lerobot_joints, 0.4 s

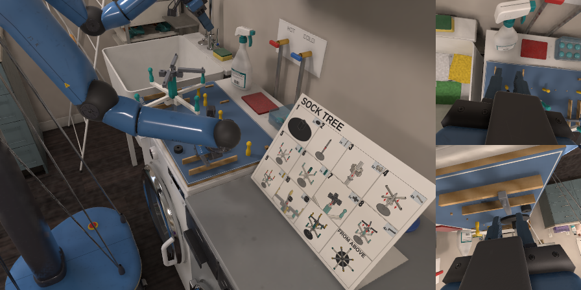R joints 30 20 61 39 -104 62, 488 -294 924, 1 71 -71, -100 1 0, 30. L joints -9 32 89 -2 -89 4, 705 122 1149, 52 -6 -85, -8 -100 1, 26. Torso joints 830. Base. Camera 171 -1037 1570, 35 70 -62, 90 -45 0
{"right_j1.pos": 30.2, "right_j2.pos": 20.4, "right_j3.pos": 60.8, "right_j4.pos": 39.4, "right_j5.pos": -103.6, "right_j6.pos": 62.1, "right_grip.pos": 32, "left_j1.pos": -9.1, "left_j2.pos": 32.1, "left_j3.pos": 89.1, "left_j4.pos": -1.6, "left_j5.pos": -89.4, "left_j6.pos": 4.1, "left_grip.pos": 28, "t1.pos": 830.2, "forward.pos": 0.0, "left.pos": 0.0, "turn_left.pos": 0.0}

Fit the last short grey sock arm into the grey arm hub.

{"right_j1.pos": 30.1, "right_j2.pos": 22.4, "right_j3.pos": 52.0, "right_j4.pos": 38.4, "right_j5.pos": -97.9, "right_j6.pos": 58.3, "right_grip.pos": 0, "left_j1.pos": -9.0, "left_j2.pos": 32.0, "left_j3.pos": 89.2, "left_j4.pos": -1.5, "left_j5.pos": -89.5, "left_j6.pos": 4.0, "left_grip.pos": 28, "t1.pos": 830.2, "forward.pos": 0.0, "left.pos": 0.0, "turn_left.pos": 0.0}
